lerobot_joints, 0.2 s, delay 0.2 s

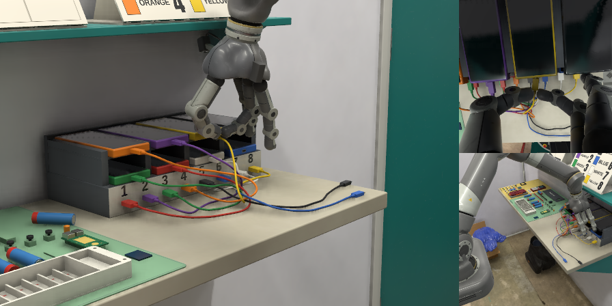R joints -41 45 -34 89 -133 -47 -78, 714 195 104, 26 5 -97, -9 -99 -8, 4, tips 0 -15 159, 30 95 176, 0 12 160, -30 94 177. Torso joints 779. Camera -204 1061 352, 70 -68 -22, -70 -72 -1
{"j1.pos": -40.7, "j2.pos": 44.9, "j3.pos": -34.4, "j4.pos": 88.8, "j5.pos": -132.9, "j6.pos": -47.4, "j7.pos": -78.3, "grip.pos": 3, "thumb_x.pos": 0.0, "thumb_y.pos": -15.3, "thumb_z.pos": 158.9, "index_x.pos": 30.3, "index_y.pos": 94.9, "index_z.pos": 176.4, "middle_x.pos": 0.0, "middle_y.pos": 12.1, "middle_z.pos": 160.3, "ring_x.pos": -30.3, "ring_y.pos": 94.3, "ring_z.pos": 176.6, "t1.pos": 779.2}

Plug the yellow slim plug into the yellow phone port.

{"j1.pos": -43.1, "j2.pos": 44.9, "j3.pos": -36.0, "j4.pos": 89.7, "j5.pos": -134.9, "j6.pos": -47.8, "j7.pos": -77.2, "grip.pos": 8, "thumb_x.pos": 0.0, "thumb_y.pos": -20.2, "thumb_z.pos": 158.7, "index_x.pos": 30.3, "index_y.pos": 98.9, "index_z.pos": 174.8, "middle_x.pos": 0.0, "middle_y.pos": 16.9, "middle_z.pos": 160.2, "ring_x.pos": -30.3, "ring_y.pos": 97.8, "ring_z.pos": 175.2, "t1.pos": 779.2}
